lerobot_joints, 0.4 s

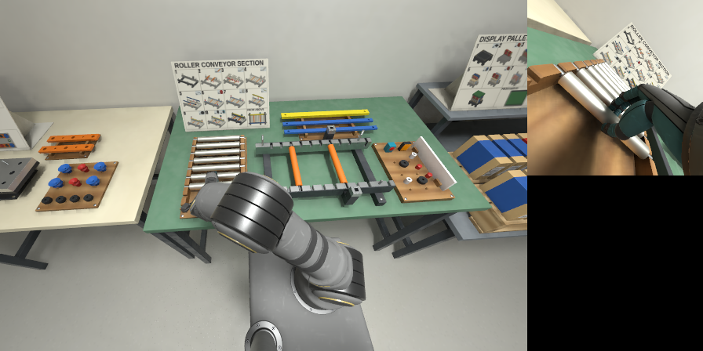R joints -74 33 -18 118 -93 38 144, 412 311 840, 34 0 -94, 94 0 34, 20, tips 13 23 104, 20 55 105, 6 55 105. Torso joints 505. Base. Camera 11 155 1466, 57 -4 -82, -7 -100 0
{"j1.pos": -73.9, "j2.pos": 32.8, "j3.pos": -17.9, "j4.pos": 117.9, "j5.pos": -93.5, "j6.pos": 37.8, "j7.pos": 144.2, "grip.pos": 25, "thumb_x.pos": 12.7, "thumb_y.pos": 22.6, "thumb_z.pos": 104.2, "index_x.pos": 20.1, "index_y.pos": 55.0, "index_z.pos": 105.1, "middle_x.pos": 5.7, "middle_y.pos": 55.3, "middle_z.pos": 104.9, "t1.pos": 505.1, "forward.pos": 0.0, "left.pos": 0.0, "turn_left.pos": 0.0}

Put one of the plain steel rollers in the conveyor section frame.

{"j1.pos": -73.8, "j2.pos": 24.5, "j3.pos": -17.3, "j4.pos": 119.1, "j5.pos": -85.2, "j6.pos": 40.7, "j7.pos": 133.1, "grip.pos": 6, "thumb_x.pos": 13.7, "thumb_y.pos": 35.4, "thumb_z.pos": 100.7, "index_x.pos": 19.4, "index_y.pos": 49.0, "index_z.pos": 103.7, "middle_x.pos": 5.2, "middle_y.pos": 49.9, "middle_z.pos": 103.0, "t1.pos": 505.2, "forward.pos": 0.0, "left.pos": 0.0, "turn_left.pos": 0.0}
